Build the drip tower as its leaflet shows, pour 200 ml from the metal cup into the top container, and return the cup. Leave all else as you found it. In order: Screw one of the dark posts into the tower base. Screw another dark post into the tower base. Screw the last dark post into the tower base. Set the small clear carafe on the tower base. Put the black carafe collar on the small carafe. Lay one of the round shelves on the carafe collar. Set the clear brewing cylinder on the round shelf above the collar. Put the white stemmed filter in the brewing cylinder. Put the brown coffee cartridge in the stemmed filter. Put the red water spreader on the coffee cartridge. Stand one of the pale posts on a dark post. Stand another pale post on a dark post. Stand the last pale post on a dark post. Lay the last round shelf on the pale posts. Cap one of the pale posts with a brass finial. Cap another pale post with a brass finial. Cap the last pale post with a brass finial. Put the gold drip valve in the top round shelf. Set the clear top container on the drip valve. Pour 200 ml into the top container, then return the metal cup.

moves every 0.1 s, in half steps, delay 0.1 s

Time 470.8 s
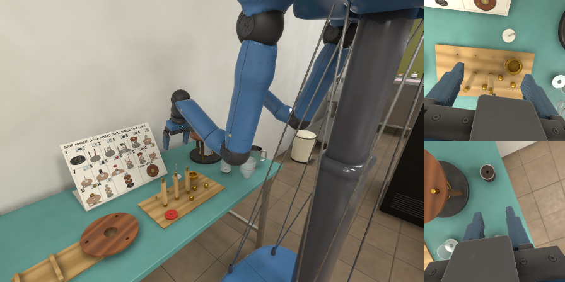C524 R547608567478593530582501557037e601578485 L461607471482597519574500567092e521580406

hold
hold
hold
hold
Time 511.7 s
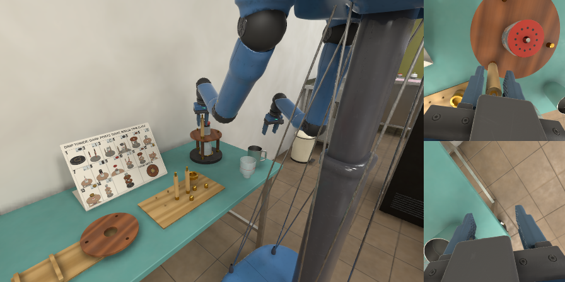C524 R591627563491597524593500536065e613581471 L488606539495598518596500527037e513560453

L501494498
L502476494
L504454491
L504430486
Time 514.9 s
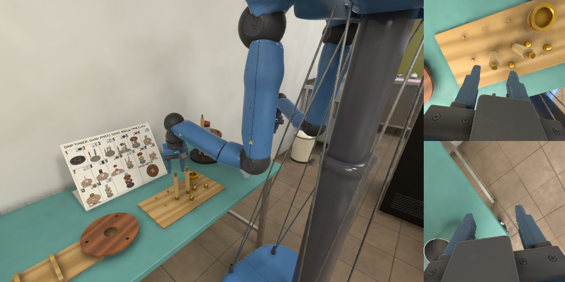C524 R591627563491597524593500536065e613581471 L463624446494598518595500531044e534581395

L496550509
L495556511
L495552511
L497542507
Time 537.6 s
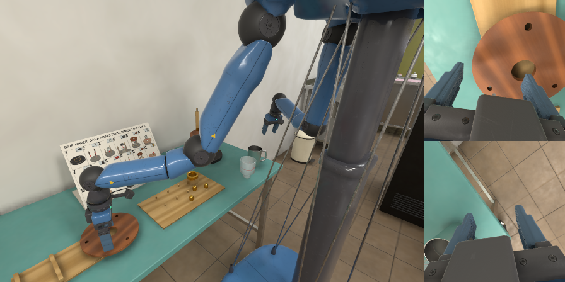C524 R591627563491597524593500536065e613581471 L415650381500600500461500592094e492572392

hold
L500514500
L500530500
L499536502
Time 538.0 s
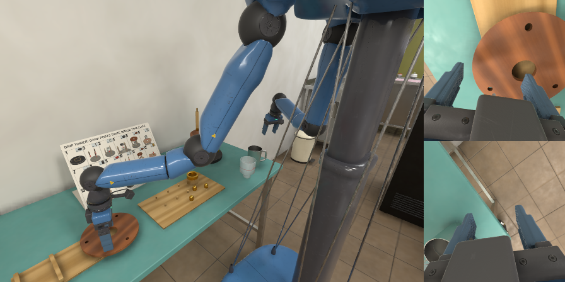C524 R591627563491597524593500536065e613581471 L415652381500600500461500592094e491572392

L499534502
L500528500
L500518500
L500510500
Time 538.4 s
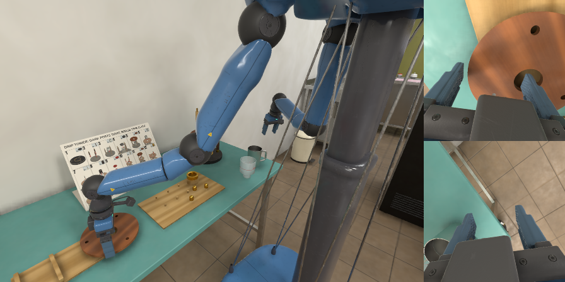C524 R591627563491597524593500536065e613581471 L415659381500600500461500592094e489571391

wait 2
L501498498500500500460
L501498498500500500460
L500500500500500500460
hold
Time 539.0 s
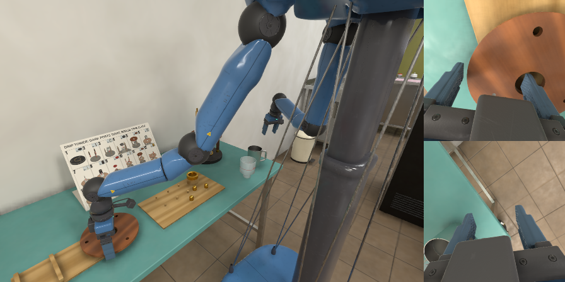C524 R591627563491597524593500536065e613581471 L415660381500600500461500592094e488570391

hold
L500498500500500500460
L500496500500500500490
L500476500500504500490
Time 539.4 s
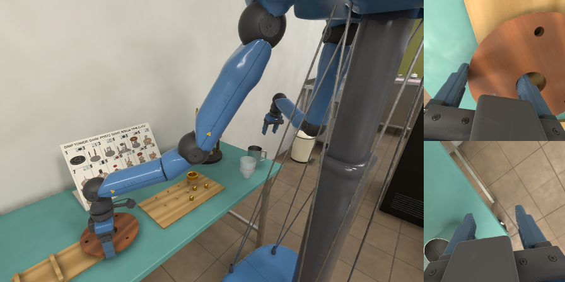C524 R591627563491597524593500536065e613581471 L415660381500600500461500592079e488570391

L501452503499508502490
L501430513500514504500
L504416528500522506500
L507412546498526506500
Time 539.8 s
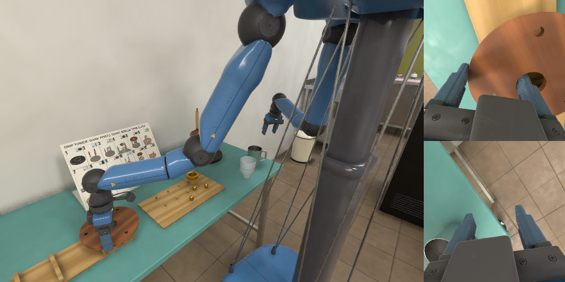C524 R590627563491597524593500536065e613581471 L415648383498600500469500595078e496574393

L508416564498526506500
L508428579500526506500
L511440589500526504500
L513446594500524504500
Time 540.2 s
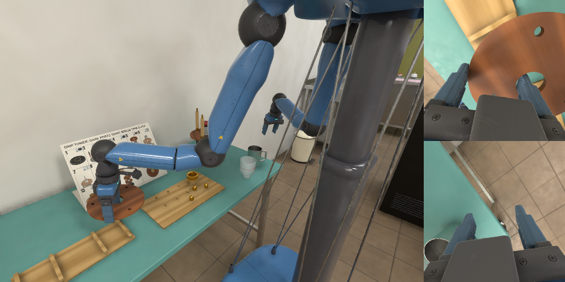C524 R591627563491597524593500536065e613581471 L417631398493600499489500599078e501576398

L516452597502522505500
L516458602503522503500
L514460601501522503500
L514462603501520503500
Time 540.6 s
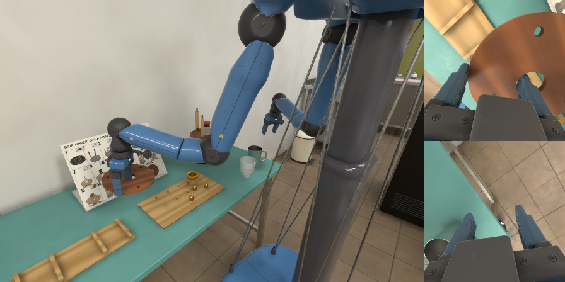C524 R591627563491597524593500536065e613581471 L420621420490599500506500600078e503576404

L516466604503518503500
L516466604503520503500
L516466602502520501500
L518464603502518501500
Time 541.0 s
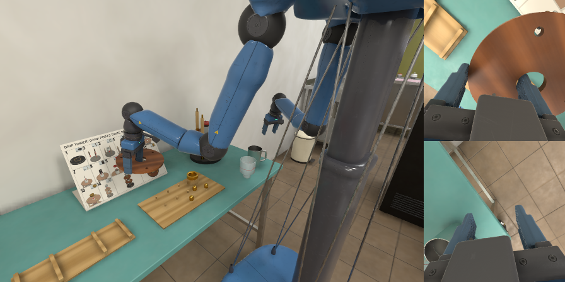C524 R591627563491597524593500536065e613581471 L423613442487599502521501598078e501575411

L518464603502518501500
L519462601502518501500
L519460601502516501500
L520460599502516501500
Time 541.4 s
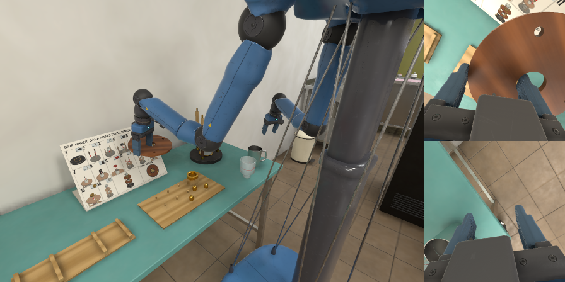C524 R591627563491597524593500536065e613581471 L427605465487599504534501594078e497571421

L522458598503516499500
L525456597503518499500
L527454598501518498500
L530454595501516498500
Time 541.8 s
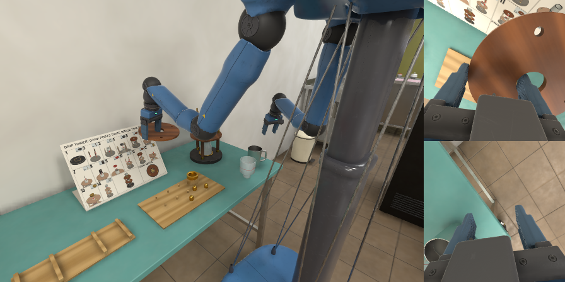C524 R591627563491597524593500536065e613581471 L432596487488599506546500589078e493564434

L533454594501516498500
L538456591501518498500
L545456590499518497500
L552460589499516497500
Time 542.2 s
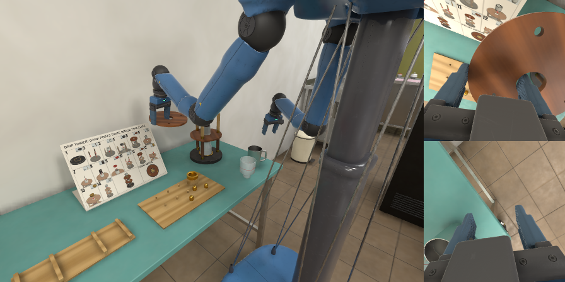C524 R591627563491597524593500536065e613581471 L439587508490599506557501582078e492555447

L558464585499516497500
L564470581500518496500
L569476578500518496500
L577482575498518495500
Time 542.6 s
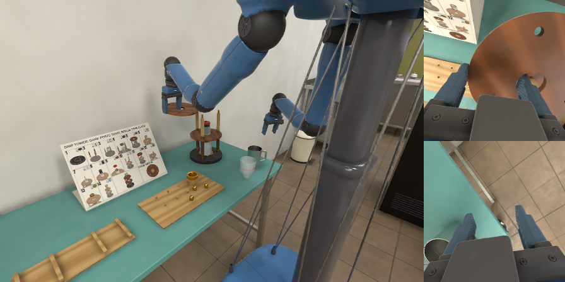C524 R591627563491597524593500536065e613581471 L453580527493600506568501574078e496546459

L581488570498520495500
L581500566498520495500
L580510559495520496500
L568520545495518496500
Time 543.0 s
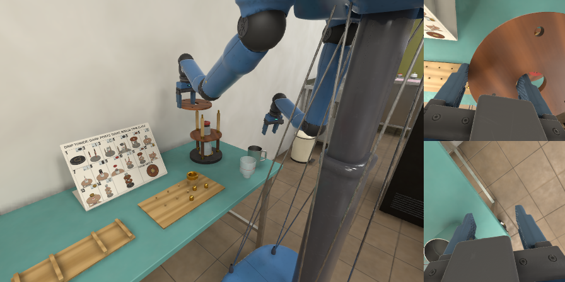C524 R591627563491597524593500536065e613581471 L470580542497600503578500563078e502537469

L552528532497516497500
L529532519499512497500
L514528508499510497500
L504516502
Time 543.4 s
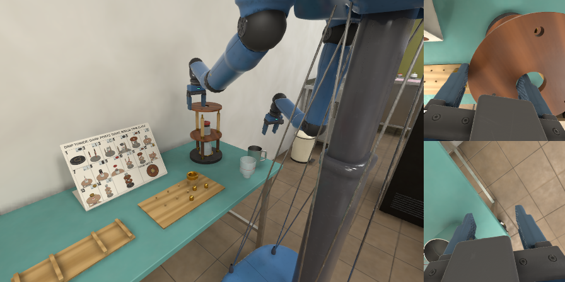C524 R591627563491597524593500536065e613581471 L480586549499600500584501554078e505533473

L501504498501502498500
hold
hold
L501502498
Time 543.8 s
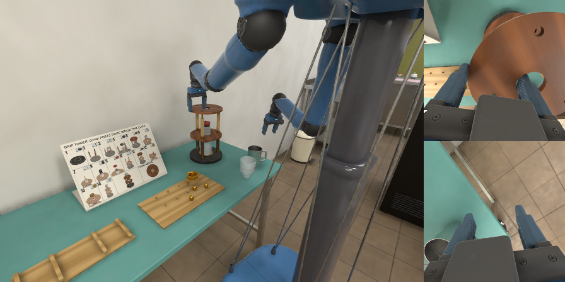C524 R591627563491597524593500536065e613581471 L480588549500600500585500552078e505533473

L501508498501498498500
L500510500
L498510499
L500508500
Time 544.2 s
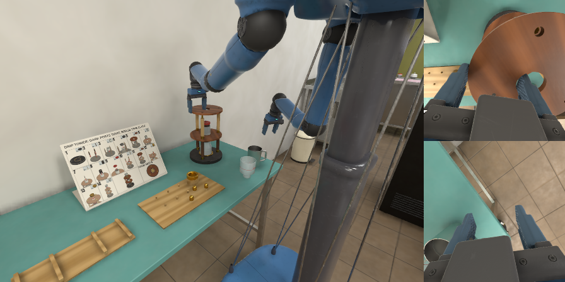C524 R591627563491597524593500536065e613581471 L480590549500600500585500553078e505533473

L501508498
hold
hold
hold
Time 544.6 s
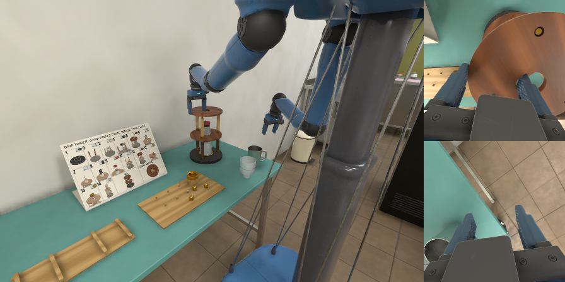C524 R591627563491597524593500536065e613581471 L480591549500600500585500553078e505534473

L500506500
L500514500
L500514500
L503512499500500500514
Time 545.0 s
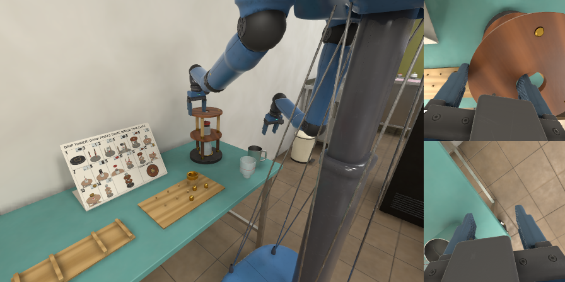C524 R591627563491597524593500536065e613581471 L480593549500600500585500553078e505533473

L502506501
hold
hold
hold
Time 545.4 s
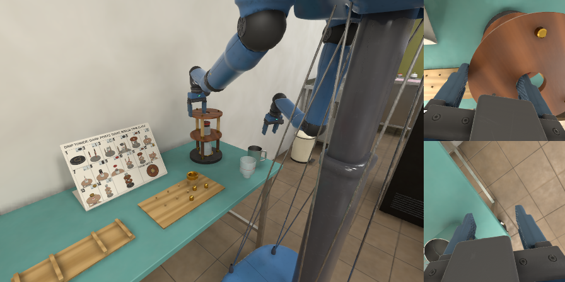C524 R591627563491597524593500536065e613581471 L480595549500600500585500553078e505533473

hold
hold
hold
L501496498
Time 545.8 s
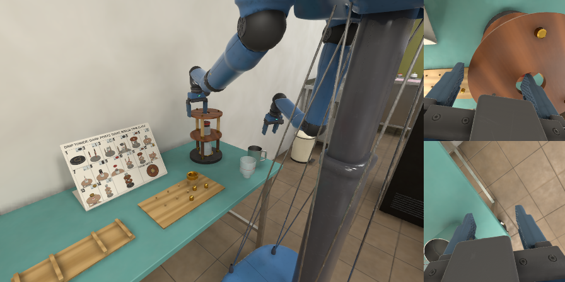C524 R591627563491597524593500536065e613581471 L480595549500600500585500553092e505533473

L501478498
L499460497500500500460
L495450496502500501460
L488452486503498503460
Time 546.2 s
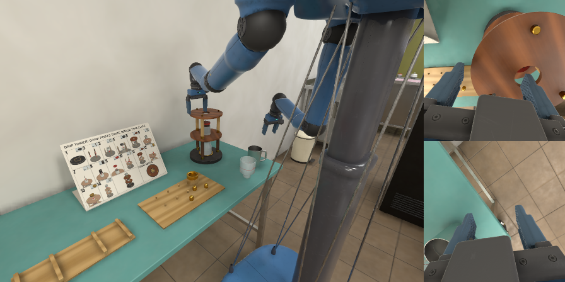C524 R591627563491597524593500536065e613581471 L480587548500600501585500553084e505534472

L475466466505496504460
L460482445507494505472
L453502426507494505500
L451518415508492506500
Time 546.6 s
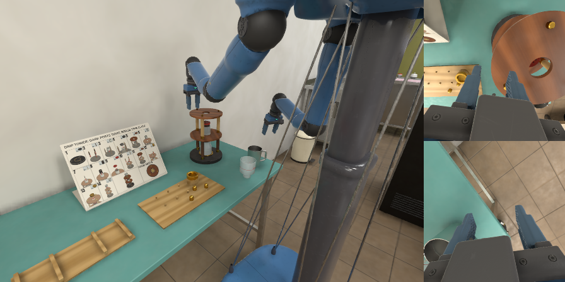C524 R591627563491597524593500536065e613581471 L472583537496600506583500556042e504547463

L457532411508492506500
L465542412508492506500
L479552414507492505500
L491558416506492507500
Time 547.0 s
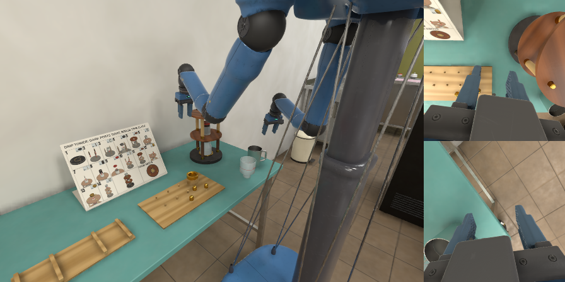C524 R591627563491597524593500536065e613581471 L465592518492599512579499561042e505563445

L502564421506492507500
L512566423506492507500
L518568425508492508500
L522568427508492506500
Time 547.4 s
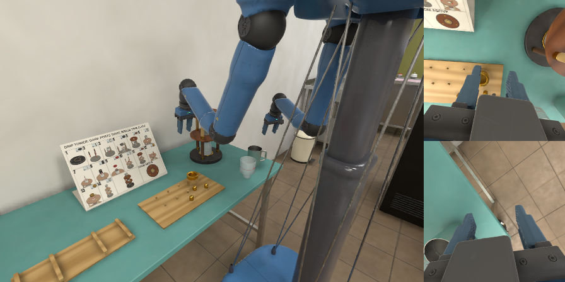C524 R591627563491597524593500536065e613581471 L467606501485597517575500566042e514575426

L526568426507492505500
L528568427506492507500
L528568427506490507500
L526566426506490507500
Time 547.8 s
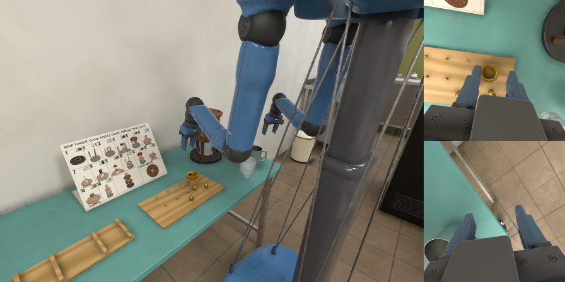C524 R591627563491597524593500536065e613581471 L473621485480596521571500571042e526580405

L523562423506492507500
L522562420506492507500
L520560420504490506500
L518558419505490504500
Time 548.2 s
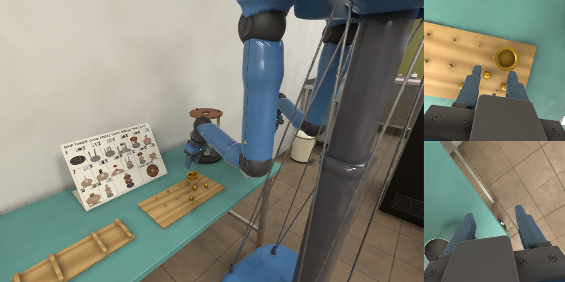C524 R591627563491597524593500536065e613581471 L478635467473594523566500575042e537580387

L516556420507492505500
L512554425504492506500
L508548434502492505500
L504540448502494505500
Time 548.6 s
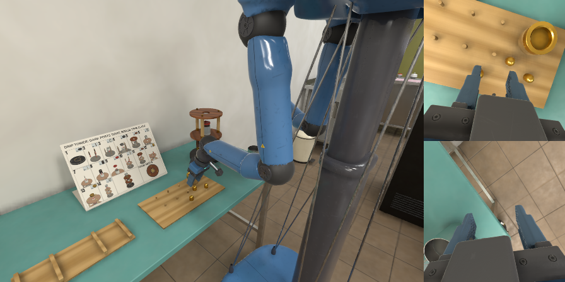C524 R591627563491597524593500536065e613581471 L481647451469592524561500579042e548577375

L501532466503494503500
L499526480503496503500
L498514490501498503500
hold
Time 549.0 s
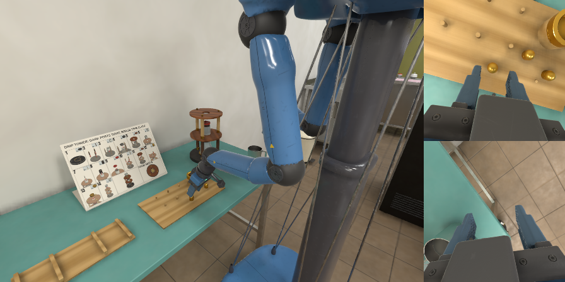C524 R591627563491597524593500536065e613581471 L481653446466591525558500581042e551575373

hold
hold
L496512505
L491526507
L488532508
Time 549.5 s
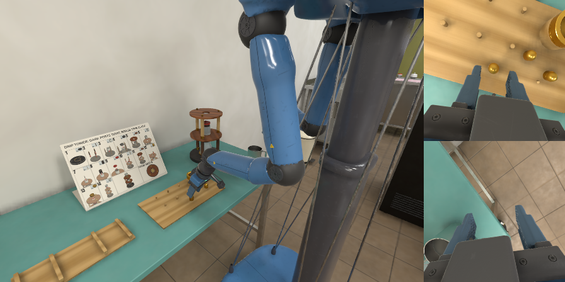C524 R591627563491597524593500536065e613581471 L480655446466591525558500581042e550576375

L490532509
L490524509
L494516504
L497508503
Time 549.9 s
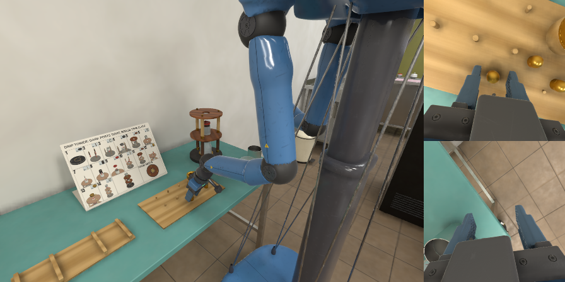C524 R591627563491597524593500536065e613581471 L478661448466591525558500581042e547577378

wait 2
L501500498500500500460
L501500498500500500460
L500500500500500500460
hold
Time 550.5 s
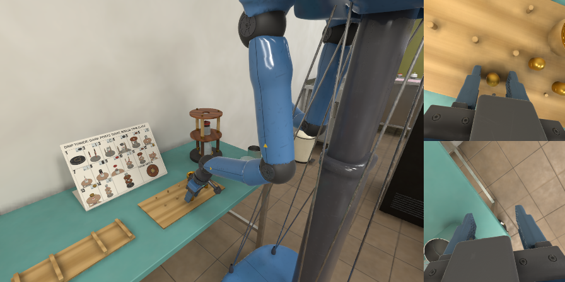C524 R591627563491597524593500536065e613581471 L478662448466591525558500581042e547578378

hold
L500498500500500500469
hold
hold
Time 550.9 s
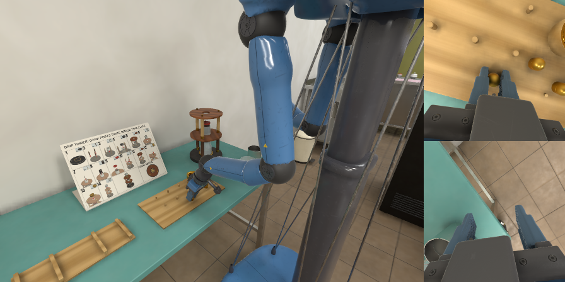C524 R591627563491597524593500536065e613581471 L477661448466591525558500581020e547578379

L500496500
L499480502
L500460506500504500500
L499444528500508500500
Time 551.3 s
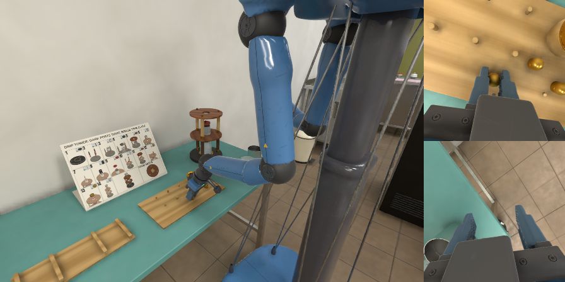C524 R591627563491597524593500536065e613581471 L477658449466591525559500581020e548577378

L498434553500512500500
L494430571498514499500
L492432581499514497500
L493434586501514498500
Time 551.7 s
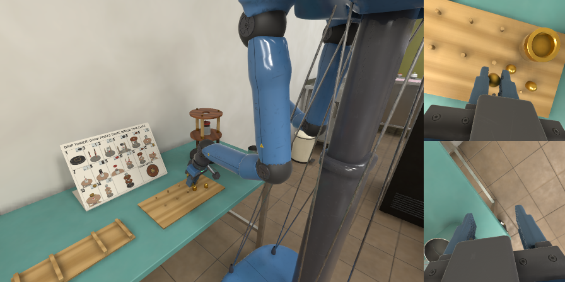C524 R591627563491597524593500536065e613581471 L477644461468591527566500575020e541579382

L495434586500514500500
L495434586500514500500
L493432586500512500500
L493432584500512500500
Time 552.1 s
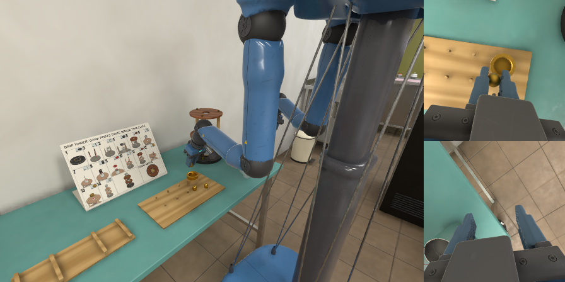C524 R591627563491597524593500536065e613581471 L475629480471591530573500568020e531581395

L494430582501514498500
L493426579501514498500
L492424577500512500500
L494422573500512500500
